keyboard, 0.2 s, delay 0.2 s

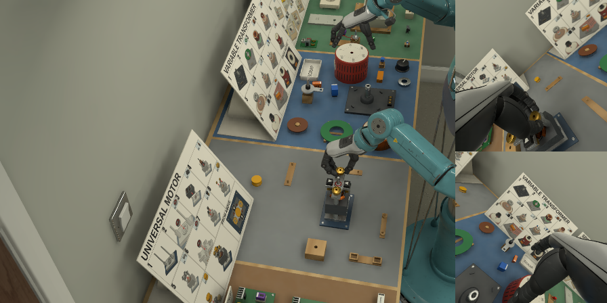R 271 1231 1596, 0 100 0, -97 0 26, 96, tips 15 -12 123, 21 106 124, 4 106 125. L 176 1297 1142, 0 100 -1, 98 0 -18, 15, tips 17 -30 124, 24 -60 125, 6 -60 125. Base. Camera 2280, -7 72 69, 100 10 0

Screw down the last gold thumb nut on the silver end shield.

L> e14 x15 index 0 1 0
